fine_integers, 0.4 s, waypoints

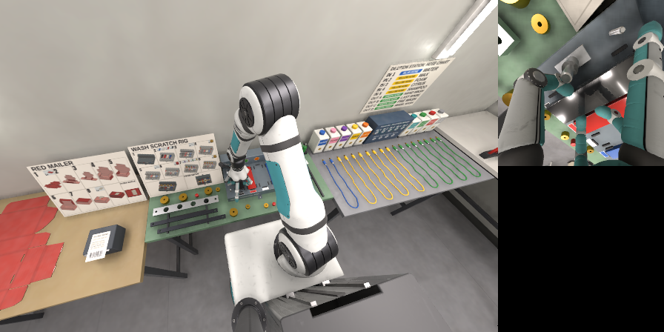R 477 106 62, 0 0 -100, -1 -100 0, 46, tips 0 -31 133, 109 -36 132, 18 25 132, -18 25 133, -107 -35 133. Base. Head -14 54. Camera 13 170 872, 56 -15 -81, -25 -97 0
47703,10586,6155,-31402,162,43,4552,0,-3120,13255,10944,-3611,13226,1840,2480,13219,-1760,2454,13284,-10722,-3458,13332,0,0,0,-2502,9500

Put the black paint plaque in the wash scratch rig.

47509,10636,5755,-31402,161,36,3003,0,-2250,12752,10932,-3595,13250,1874,1870,12993,-1753,1915,13124,-10778,-3464,13290,-31,7,-1,-2498,9500
